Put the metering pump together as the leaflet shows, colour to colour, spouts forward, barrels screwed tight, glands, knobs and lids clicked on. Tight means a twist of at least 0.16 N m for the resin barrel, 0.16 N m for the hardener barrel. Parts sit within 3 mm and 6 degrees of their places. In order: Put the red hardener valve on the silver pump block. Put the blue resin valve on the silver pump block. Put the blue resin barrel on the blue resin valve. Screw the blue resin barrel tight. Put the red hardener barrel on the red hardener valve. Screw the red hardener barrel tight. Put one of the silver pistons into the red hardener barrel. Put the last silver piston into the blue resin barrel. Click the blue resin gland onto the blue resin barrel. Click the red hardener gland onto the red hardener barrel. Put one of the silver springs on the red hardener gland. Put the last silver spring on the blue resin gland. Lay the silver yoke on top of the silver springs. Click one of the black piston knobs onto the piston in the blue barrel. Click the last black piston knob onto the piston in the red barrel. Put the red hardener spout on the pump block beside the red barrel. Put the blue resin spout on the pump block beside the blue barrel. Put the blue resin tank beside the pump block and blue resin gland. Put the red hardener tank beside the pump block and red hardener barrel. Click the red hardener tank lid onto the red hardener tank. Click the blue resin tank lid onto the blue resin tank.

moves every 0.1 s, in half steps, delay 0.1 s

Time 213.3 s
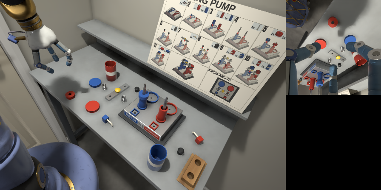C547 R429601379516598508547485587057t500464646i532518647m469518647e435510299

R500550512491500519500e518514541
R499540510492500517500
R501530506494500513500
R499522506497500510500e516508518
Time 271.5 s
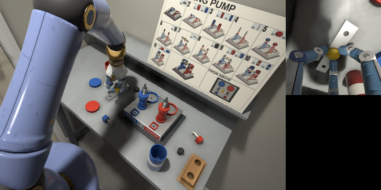C547 R481642392500600499426501567024t500480646i517510646m482510646e468531328

Rt500521489i475485483m525486483
hold
Rt500519490i476486484m524486485
R500500500t500515493i481489489m518490490
R500498500t500512494i481489488m519490489
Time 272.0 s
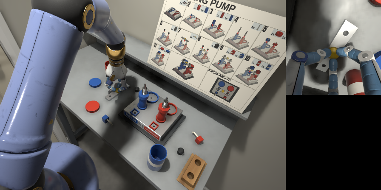C547 R481641392501600500426501567014t500487643i514507644m486508644e467530328

R500492500t500513493i480489487m520489487
R500486500i479488486
R502478500t500514492m521488486
R500472500
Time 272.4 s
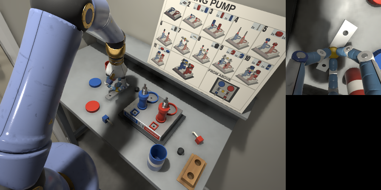C547 R481639392501600499426501567014t500487644i514507645m486507644e467530328

R500470500
R500470500
R500474500
R500478500
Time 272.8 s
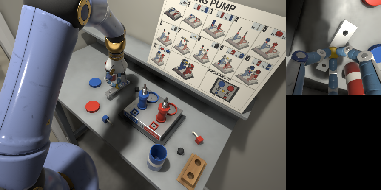C547 R482633392501600500426501567014t500486644i514507645m486507644e466527325

R500486500
hold
hold
hold
hold
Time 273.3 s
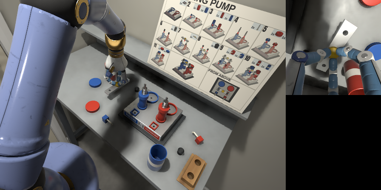C547 R482631392500600499426501567014t500486644i514507645m486507644e466527324

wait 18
R500496498
R500494498
R500488500
R500482500
R500476500
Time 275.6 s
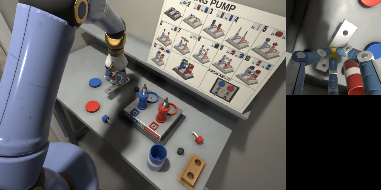C547 R482629392501600499426501567014t500486644i514507645m486507644e466526324

R500472500
R500468500
R500464500
R500462500500502500500
